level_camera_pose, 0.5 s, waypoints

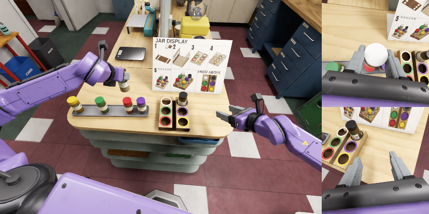R 280 508 348, -35 59 73, 90 0 43, 60. L -168 409 464, 13 71 69, 98 0 -19, 45. Base. Camera 661, 0 81 59, 100 0 0
R570627337465559573590500543060 L458602366513571569598500481045 B500500500

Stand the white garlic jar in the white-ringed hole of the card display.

L502625373532571563589500454035
